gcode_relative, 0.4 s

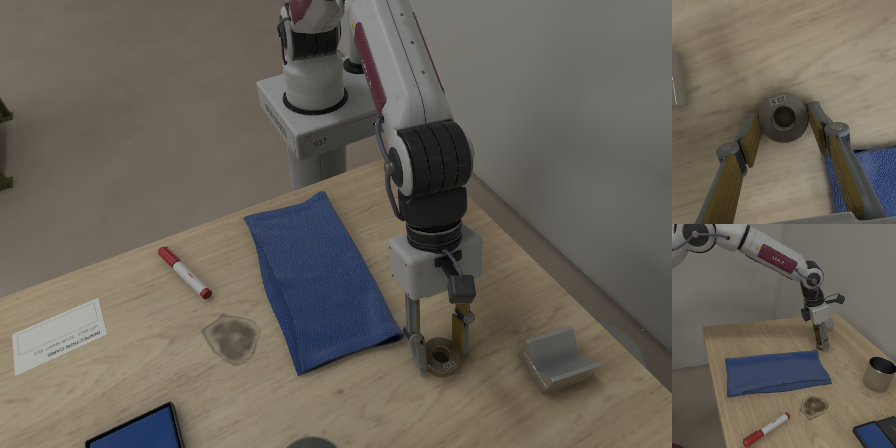R 743 -143 926, 34 -4 -94, -10 -99 0, 51. Camera 932 -378 1492, -61 28 -74, 45 89 -3

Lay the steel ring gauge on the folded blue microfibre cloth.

G91 G1 X-12.9 Y-6.1 Z29.3 A0.0 B0.1 C-0.7 S41.2
